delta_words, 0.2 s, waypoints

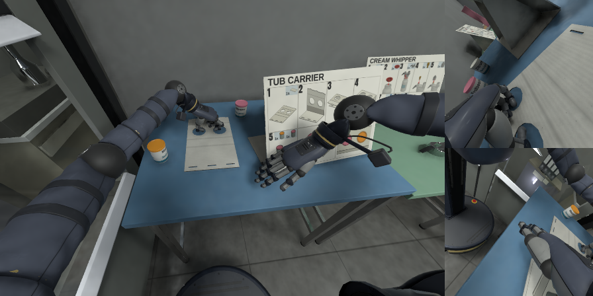R 209 393 261, 14 99 3, -98 14 -17, 30, tips 55 104 74, 27 144 97, 4 153 102, -18 145 97, -40 121 88. L -56 442 540, -1 99 13, -99 1 -10, 26, tips 16 -18 106, 16 -75 106, 6 -44 74, -10 -40 66, -22 -39 60. Base. Camera 438, 0 71 70, 100 0 0

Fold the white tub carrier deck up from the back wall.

R down 1 away 2 tipaway 0t500500500m500500500r500500500l500502497 L left 1 down 9 tipnear 1 close 15t501488500i501511501m500500500r499500500l500500500 B500500500
